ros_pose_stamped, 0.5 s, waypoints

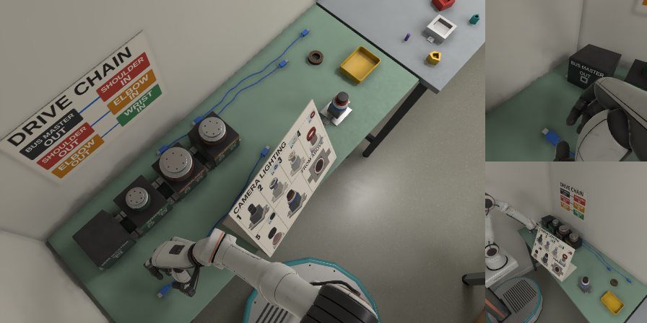R 544 153 45, -13 47 -87, 99 15 -7, 17, tips 25 40 155, 24 94 157, 9 62 105, -14 57 94, -30 55 85. Base. Camera 325 50 1245, 20 -27 -94, -82 -57 -1
pose: {position: {x: 0.5437, y: 0.1531, z: 0.0448}, orientation: {x: -0.639, y: -0.728, z: -0.136, w: 0.210}}
gripper: {position: 0.0166}
thumb: {thumb_x: 0.0247, thumb_y: 0.0401, thumb_z: 0.1548}
index: {index_x: 0.0240, index_y: 0.0942, index_z: 0.1571}
middle: {middle_x: 0.0086, middle_y: 0.0619, middle_z: 0.1051}
ring: {ring_x: -0.0139, ring_y: 0.0569, ring_z: 0.0938}
little: {little_x: -0.0300, little_y: 0.0553, little_z: 0.0851}
base: {forward: 0.0000, left: 0.0000, turn_left: 0.000}

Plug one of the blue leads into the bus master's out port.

pose: {position: {x: 0.5436, y: 0.1773, z: 0.0139}, orientation: {x: -0.676, y: -0.692, z: -0.148, w: 0.204}}
index: {index_x: 0.0243, index_y: 0.0923, index_z: 0.1570}
middle: {middle_x: 0.0083, middle_y: 0.0620, middle_z: 0.1050}
ring: {ring_x: -0.0139, ring_y: 0.0570, ring_z: 0.0940}
little: {little_x: -0.0296, little_y: 0.0553, little_z: 0.0851}
